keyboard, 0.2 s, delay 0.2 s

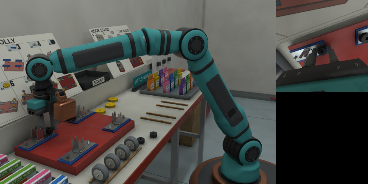R -328 392 830, 0 100 0, 54 0 84, 36. Base. Camera 447, -1 30 95, 100 2 0

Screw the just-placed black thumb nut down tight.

> s1 q2 x19
